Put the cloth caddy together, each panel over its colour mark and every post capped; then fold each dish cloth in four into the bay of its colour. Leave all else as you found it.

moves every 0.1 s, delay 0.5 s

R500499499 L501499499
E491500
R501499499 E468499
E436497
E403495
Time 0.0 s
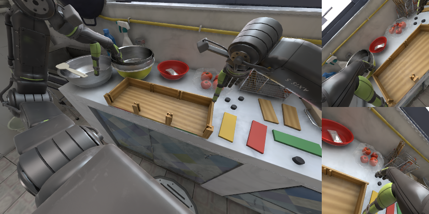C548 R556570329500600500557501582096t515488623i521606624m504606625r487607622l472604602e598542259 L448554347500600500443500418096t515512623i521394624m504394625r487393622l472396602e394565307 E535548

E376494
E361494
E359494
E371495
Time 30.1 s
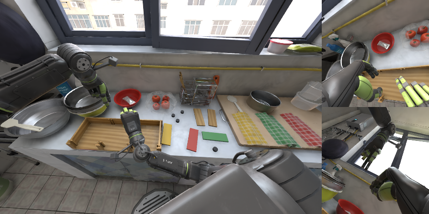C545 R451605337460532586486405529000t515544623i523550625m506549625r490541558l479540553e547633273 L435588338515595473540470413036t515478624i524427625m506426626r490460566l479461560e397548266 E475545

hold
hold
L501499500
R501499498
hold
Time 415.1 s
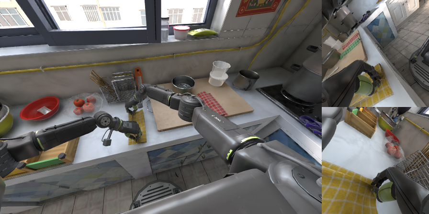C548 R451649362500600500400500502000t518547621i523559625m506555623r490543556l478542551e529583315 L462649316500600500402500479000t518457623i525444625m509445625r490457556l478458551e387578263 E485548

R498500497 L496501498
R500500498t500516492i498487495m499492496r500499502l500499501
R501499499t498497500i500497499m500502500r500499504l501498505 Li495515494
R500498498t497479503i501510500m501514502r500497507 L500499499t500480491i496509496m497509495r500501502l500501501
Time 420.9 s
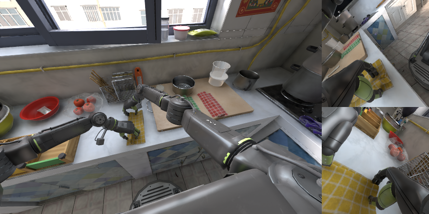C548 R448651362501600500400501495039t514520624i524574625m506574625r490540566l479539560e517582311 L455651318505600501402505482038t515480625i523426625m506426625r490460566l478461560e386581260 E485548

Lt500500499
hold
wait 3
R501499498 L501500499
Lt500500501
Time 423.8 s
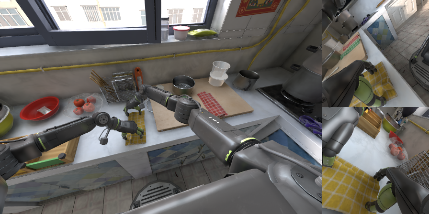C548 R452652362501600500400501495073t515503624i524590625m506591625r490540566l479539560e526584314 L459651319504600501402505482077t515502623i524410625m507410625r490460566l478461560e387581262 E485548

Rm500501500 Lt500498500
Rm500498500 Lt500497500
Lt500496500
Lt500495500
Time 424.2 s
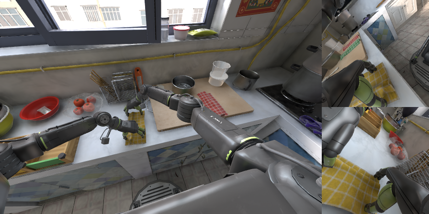C548 R453651362501600500400501495082t515498624i524595625m506596625r490540566l479539560e529583315 L460651319504600501402505482086t515506624i524405625m507405625r490460566l478461560e388581263 E485548

Rm500498500 Lt500495501
R501499499 Lt500495501
Rm500499501
hold
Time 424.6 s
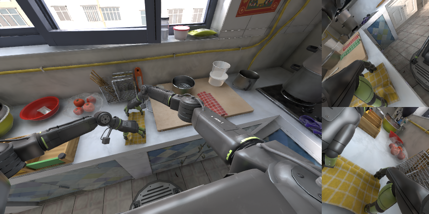C548 R454651362501600500400501495082t515498624i524595625m506596625r490540566l479539560e529584315 L461651319504600501402504482084t515504624i524405625m507405625r490460566l478461560e388581263 E485548

R501499499
Lt500496500
hold
R501499499500500498500 L501499499501501498500
R501498498500500495500 L500498499501500496500t500497501
R500497498501500493500m499500500 L499497498501500494500i500502500m500502500
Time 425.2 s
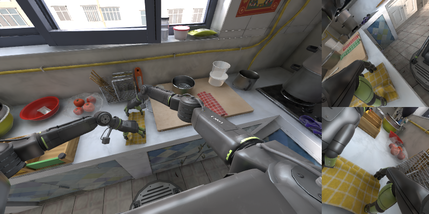C548 R453651362501600500400501495082t515498624i524595625m507595626r490540566l479539560e528584315 L460651319504600501402504482082t515502624i524405625m507405625r490460566l478461560e388581263 E485548

R499496497501500493500 L497497498501500494500
R498497497500500494500t500506500i500495500m500495500 L496498498501500495500t500496500i500505500m500506500
R496498498 L495499498501500496500t500498499i500505500
R495499498500500498500t500502500i500499500m501500500 L494500498t501492499i500505500m500505500
R495499498t500511500i500495500m500495499r500500498l500501499 L494501498500500498500t501497500i500505500m500505500
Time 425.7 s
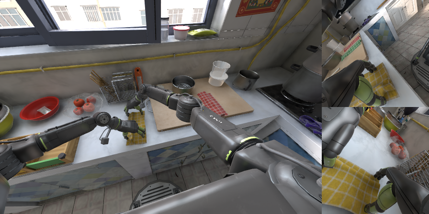C548 R453651362508600501400508495082t515498624i524595625m506595626r490540566l479539560e526582315 L460650319510599502402510483078t515499625i524406625m507406625r490460566l478461560e387582261 E485548

R495499499500500499500t500505500i500495500m500495500r500500499l500501500 L495500498500500498500t501494500i500507500m500508500
R495499498500500498500t500512500i500488500m500488500e464490481 L495500498500500498500t501491500m500505500r500500499l500500499
R497499496501500500500t500505500i500497500m500497500e476496488 L496501498500500500500t502479498i499511500m500510499r500500497l501500497
R499501497501500503500t501519498i499491500m500492499r500501498l500500498e509505505 L498502499500500503500t503467493i499517498m499516497
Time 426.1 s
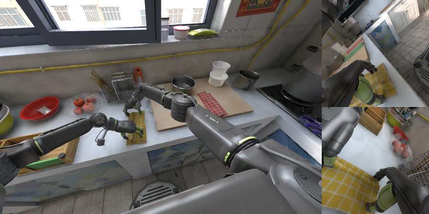C548 R451650362512599500401512495073t515503624i524591625m506591625r490540566l479539559e519580313 L458650319514599503403515483066t515493624i524412625m507412625r490460566l478461560e386584258 E485548

R503501500500500505500t500503500i500495500m500496500r500500501l500499500e529510513 L502503500499500506500t503467491i499519497m499518496r500500497l501499497
R506501500500501507500t500508499i500493500m500493500r499500500l501500500e531512513 L504502500498500507500t499513502i501497500m500498501r500500502l500500502e502492512
R506501499500500508500t499494501i500499500m500499501r500500502l500500501e525510509 L504500500499500507500i501490502r500500502l500500502
R504502498500500508500 L502500500500500507500
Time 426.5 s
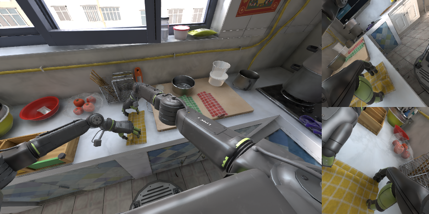C548 R449651361513599500401513495053t515514624i524582625m506581625r490540565l479540559e508577307 L456650318516599503403516483048t515482624i523419625m507419625r490460565l479461559e385584256 E485548

R502501497500500505500i500501500 L500502499499500505500t499511501r500500501l500500501
Lt499509501
Rt501497500 L499502499500500501500t499508501
Rt501496500
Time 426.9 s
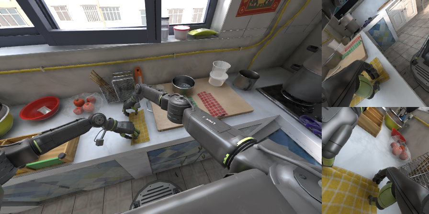C548 R449652362504600500400504495040t515522624i524576625m506576625r490540565l479539559e520582312 L456651318507600501402507482032t516473623i524426625m506426624r490460565l479461558e386581260 E485548

hold
Rt501493500i500503500m500503500 L500502499t499508500i500498499m500497500
R503501499 L501502499t499508500i500497500
R504501499t501491500i500504500m500505500 L502502499t499511500i500494500m500495501
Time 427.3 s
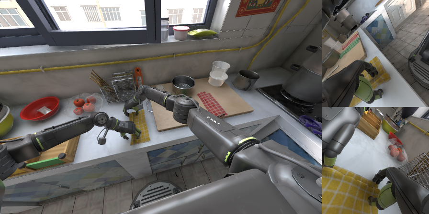C548 R449652362500600500400500495044t514518624i523577625m506577625r490540566l478539559e523583314 L456651319502600501402502482044t515482624i524422626m506423625r490460566l479461559e386580262 E485548

R505501499t501492500i500503500m500503500 L503503499t500510500i500495500
R505501499t501491500i500505500m500504500 L503502499t500511499i500493499m500495500
R505501499t501493500m500503500 L503502499i500494500m500495500
R505501499t501492500i500505500m500505500 L504502499t500508499i500493500m500492500
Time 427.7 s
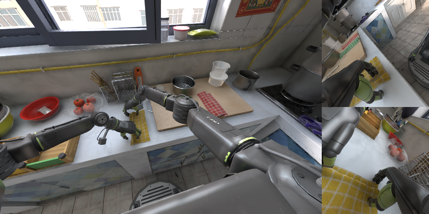C548 R449652362500600500400500495051t515514624i524579625m506579625r490540566l478539559e523583314 L457651319502600501402502482051t515486624i524420625m506421625r490460566l479461559e386580262 E485548

R505501499i500503500 L504501499i500495500m500492501
R506501499t500494500i500504500m500505500 L504501499t501505500i500494500m500491501
R506501499m500503500 L504501500t501500501i500495500m500492501
R505500499t500495500i500504500m500504500 L504501500t500498501i500498500m500491500
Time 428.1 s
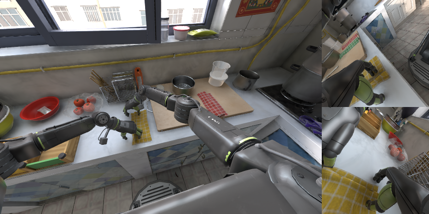C548 R450652362500600500400500495063t515506624i524584625m506584625r490540566l478539559e525583314 L457652319502600501402502482065t515496624i524414625m506417625r490460566l479461559e387580263 E485548

R504500499i500503500 L503502499t500497501i500501500
R504500499t500498500 L503502499t500496500
hold
Rt500501500 Lt500495500m499499500
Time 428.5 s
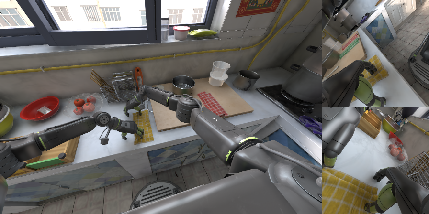C548 R452652362500600500400500495074t515500624i524589625m506589625r490540566l478539559e528584315 L459652319502600501402502482079t515502624i524407625m506409625r490460566l479461559e388580263 E485548

Rt500502500 Lt500495501m499500501
Rt500503500 Lt500495501m499501501
Rt500504500 Li500501501m500502501
Lt500495501m500503501
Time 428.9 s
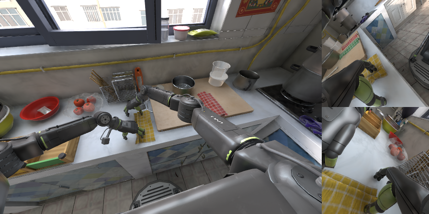C548 R453652362500600500400500495079t515497624i524591626m506591625r490540566l478539559e529584315 L460652319502600501402502482080t515501624i524407625m507404625r490460566l479461559e388580264 E485548

Rt500504501 Li500501500
R501500499t500504501 Lt500495500m500503500
Lm500504500
Rt500504501
Rt500504500 Lm500503500
Rt500505500 Lm500503500
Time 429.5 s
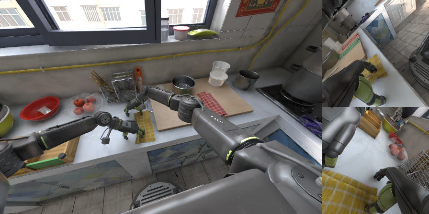C548 R453652362500600500400500495077t515500624i524591626m506591625r490540566l478539559e529584315 L460651319502600501402502482076t515499625i523408626m506405626r490460566l479461559e388580264 E485548

R500500499500501502500 L499501498499500501500
R498499499499503504500 L497500498499500503500
R496498499499504505500 L495499498499500504500t500499500
R493499497500503504500 L493499497t500503500
R492499497501503502500 L491500497499499502500
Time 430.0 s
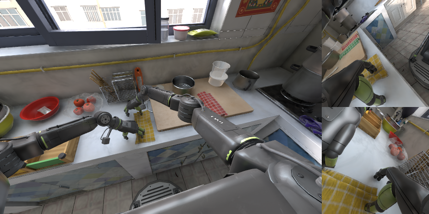C548 R453652362500600500400500495075t515502624i524591626m506591625r490540566l478539559e529584315 L459652319502600501402502482073t515497624i523409625m506408625r490460566l479461559e388580264 E485548

R491500497500504501500 L489501497t500503500
R491500498500504501500t501502501 L489501497500499501500
R491500498500503500500 L489501496m500501501
R491500498500503500500 L490501496500499501500
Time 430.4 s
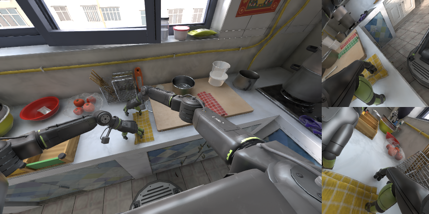C548 R451651362495600500400495500074t515503624i524591626m506591625r490540566l478539559e530585315 L457651319498600500402498482071t515495624i523408625m506409625r490460566l479461559e387579264 E485548

R491499498500503501500t502502500 L490501497
R491499499500503501500 L490501497
R492500499500504501500 L490501497499499501500
R491500498500503500500 L491501497
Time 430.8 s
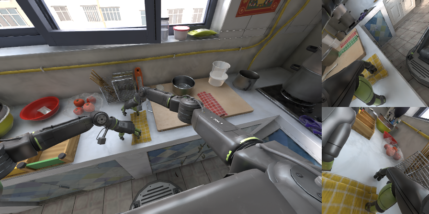C548 R447651361495600500400495505075t514502625i524591626m506591625r490540566l478539559e527585314 L453651318498600500402498481074t515498624i523408625m506408625r490460566l479461559e385578261 E485548

R492499498500503500500 L492500497500499500500m499502500
R493497498 L494497498
R497494499501501500500 L497493498
R500491499t500501500 L501490499500500500500e498493501
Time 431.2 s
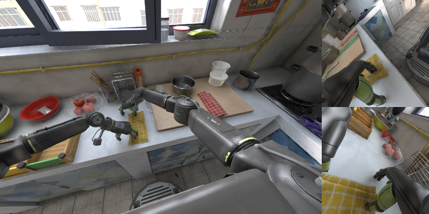C548 R442651361495600500401495510075t515502624i524591626m506591625r490540566l478539559e524584313 L448651317497600499402497480074t515498624i523408625m506408625r490460566l479461559e383578259 E485548

R502490499500501499500t499499500 L503490499500500499500m501499500
R506491499500500499500t499503500i500499500m500498500 L508492500t500496500i500502500m501502500
R510492500500497499500t500508500i500496500m500496500r500500498l501500499 L516495501500499499500t501486500i500507500m500507499r500500498l500500498
R516494501500495500500t500504500m500495500r499500500l501500500 L522496502t500495500i500505500m500505500r499500500l500500501
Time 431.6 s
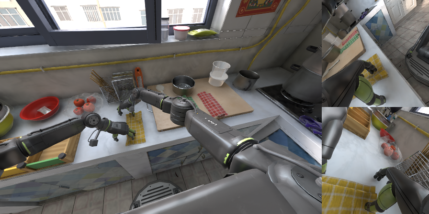C548 R440650361496600500401496512073t516504625i524591626m506591625r490540566l478539559e521583312 L446649316498600500402498479074t515498624i523409625m506410625r490460566l479461559e382577256 E485548

R520496501500495500500t500499500i500501500m500499500e515497507 L524497502501499499500t500497500r500500501l500500501
R522497500500494500500t500508500i500495500m500495500r500500499 L524497502t500489499i500508500m500507499r500500499l500500499
R521497500500493500500t499503500i500496500m500495500r501500500 L523498501500499499500t500496500i500503500m500503500r501500500l501500500
R521498499499493499500t500503500i500490500m500495500 L523498501t500487499i500507500m500507499r500499498l501500498
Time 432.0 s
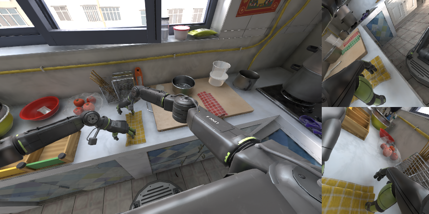C548 R442647361497600501401497511069t515506625i524590625m506590625r490540566l479539559e524582314 L450647317499600500402499478066t515493625i523411625m506412625r490460566l479461559e382576258 E485548

R521497499500494499500t500503500i500495500m500495500r500500501 L523498501t500499500i500502500m500501500r500500501l500500501
R520497499500494500500i500495500m500495500 L522497502501499499500t500489498i500507499m500506499r500500499l500500499
R518497500500495500500i500496500m500495500 L519497502t500503500i500503500m500503501r500500501l500500501e509498511
R513497500499496500500t500500499i500499500m500499500 L514498501t500495499i500504500m500503500
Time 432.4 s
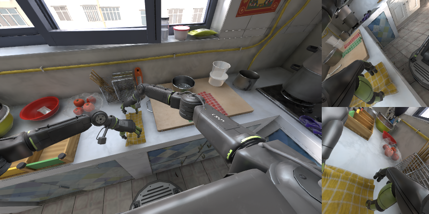C548 R450646362497600500400497502058t515512625i524585626m506584625r490540565l479539559e531582317 L459646318501600500403501477049t515483624i523419625m506419625r490460565l479461559e386577262 E485548

Rt500510499i500495499m500495499r500500498l500500499 L507498500t500506501i500500501m500500501
Rt500502500i500499500m500499500r499500500l500500501
Rt500508499i500495499m500495499r500500499l500500499 Li500499500
Rt500497500i500501500m500501500r500500501l500500501
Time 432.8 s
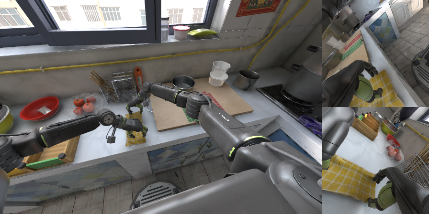C548 R458646362498600500400498493049t515515625i524578626m506578625r490540566l479539559e538582318 L468646319502600500403502476037t515476623i523424625m506424624r490460565l479461558e390577267 E485548

hold
R502498499 L500499499500499500500
R505493499501502499500 L499499499500496500500
R510486500501504499500 L497499497500492500500t500496500i500504500m500505500
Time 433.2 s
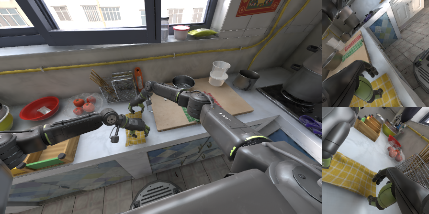C548 R459645362498600499400498492040t515520624i524575625m506575625r490540566l479539559e538582318 L470645319502600501403502476042t515482624i523424626m506424625r490460566l479461559e390576268 E485548

R515477500500505500500 L495498496500488501500t500491499m500504499
R519472500500506500500 L494497495500485501500t500496500i500504500m500504500
R521470501500507499500e527482506 L493496495500483501500t500496500i500505500m500504500
R522472500499508499500e526481505 L493496495500483500500t500494499i500504499m500504499r500500499l500500499
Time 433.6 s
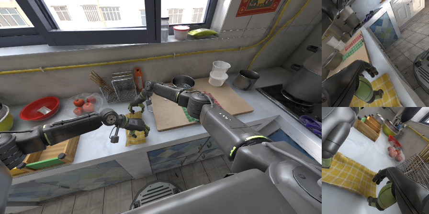C548 R460644362499600500400499493044t515518624i524576625m506576625r490540566l479539560e540581318 L469645319502600501404502473043t515482624i523424625m506424625r490460566l479461559e390576267 E485548

R525474501499508499500 L493497495500483500500t500498500i500504500m500504500r500500501l500500501
R529479501500508500500 L493498494499483500500t500498500i500504500m500504500l500500501
R531481501500508500500 L493498494499482500500t500499501r500500501
R531482501500508500500 L493498494500482501500t500498500i500504500m500504500
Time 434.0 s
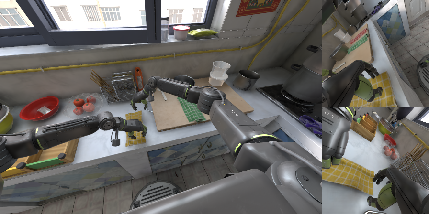C548 R468632363500600500400500503044t515518624i524576625m506576625r490540566l479539560e552576321 L466645317500600501413501451030t515476624i523430625m506430625r490460566l479461559e386575264 E485548

R531482500500508500500 L494497495500483501500t500497500i500504500m500504500
R530483499500508500500 L493497495500483500500t499496500i500504500m500504500
R524486499499506500500 L493499495500483500500i500504500m500504500
R516490499499504500500 L494501496500483500500t500497500i500505500m500504500
